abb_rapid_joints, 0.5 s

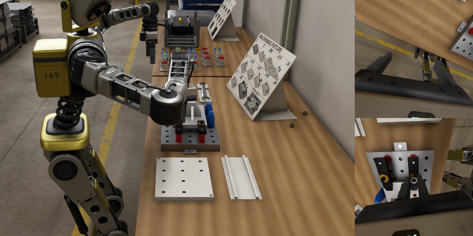R joints 76 49 -74 126 85 -99 164, 347 -167 95, 0 0 -100, -100 -1 0, 18. L joints 89 80 -70 126 101 -105 47, 322 322 182, 0 0 -100, 0 -100 0, 110. Torso joints 431. Base. Camera 58 -1453 690, 20 89 -41, 98 -21 2
T_ROB_R: MoveAbsJ [75.9,49.5,-74.3,125.8,85.4,-99.3,164.1], vmax, fine, tool0;
T_ROB_R: g_MoveTo 18.1;
T_ROB_L: MoveAbsJ [89.3,79.9,-70.4,125.9,101.3,-105.4,47.5], vmax, fine, tool0;
T_ROB_L: g_MoveTo 110.0;
Set_torso [430.8];
Set_base [0.0,0.0,0.0];

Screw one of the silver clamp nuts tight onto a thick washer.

T_ROB_R: MoveAbsJ [77.2,49.8,-75.8,125.7,85.8,-98.4,151.8], vmax, fine, tool0;
T_ROB_R: g_MoveTo 26.1;
T_ROB_L: MoveAbsJ [89.3,80.0,-70.4,125.9,101.2,-105.3,47.5], vmax, fine, tool0;
Set_base [0.1,0.0,0.0];
